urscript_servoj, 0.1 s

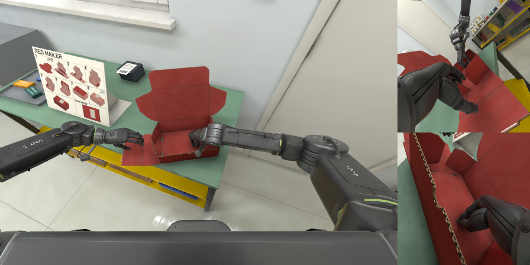R joints 56 28 -87 101 34 -53 41, 473 16 774, 0 0 -100, 74 67 0, 0, tips 12 42 102, 18 38 104, 6 41 104, -11 42 102, -23 44 92. L joints 46 72 -74 91 -30 50 72, 440 266 827, 15 -41 -90, -11 90 -43, 58, tips 13 -1 105, 18 -73 106, 4 -71 105, -10 -68 102, -22 -70 93. Torso joints 701. Base. Head 0 54. Camera 125 1 1362, 58 0 -81, 0 -100 0
servoj([0.9692, 0.4883, -1.5174, 1.7611, 0.5879, -0.9207, 0.7210]) # right
rq_move(255) # right
set_thumb([0.012, 0.042, 0.102]) # right
set_index([0.018, 0.038, 0.104]) # right
set_middle([0.006, 0.041, 0.104]) # right
set_ring([-0.011, 0.042, 0.102]) # right
set_little([-0.023, 0.044, 0.092]) # right
servoj([0.8004, 1.2513, -1.2994, 1.5937, -0.5254, 0.8755, 1.2598]) # left
rq_move(70) # left
set_thumb([0.013, -0.001, 0.105]) # left
set_index([0.018, -0.073, 0.106]) # left
set_middle([0.004, -0.071, 0.105]) # left
set_ring([-0.010, -0.068, 0.102]) # left
set_little([-0.022, -0.070, 0.093]) # left
set_torso([0.701])
set_base([0.000, 0.000, 0.0000])
set_head([-0.0014, 0.9488])

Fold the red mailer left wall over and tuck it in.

servoj([0.9608, 0.4863, -1.5229, 1.7488, 0.5858, -0.9114, 0.7187]) # right
set_thumb([0.017, 0.068, 0.084]) # right
set_index([0.016, 0.022, 0.095]) # right
set_middle([0.004, 0.032, 0.099]) # right
set_ring([-0.011, 0.043, 0.102]) # right
set_little([-0.023, 0.045, 0.092]) # right
servoj([0.8030, 1.1756, -1.3183, 1.5681, -0.5714, 0.8345, 1.2795]) # left
rq_move(88) # left
set_thumb([0.013, -0.003, 0.105]) # left
set_index([0.018, -0.071, 0.106]) # left
set_middle([0.004, -0.066, 0.105]) # left
set_ring([-0.010, -0.063, 0.102]) # left
set_little([-0.023, -0.071, 0.092]) # left
set_head([-0.0029, 0.9482])
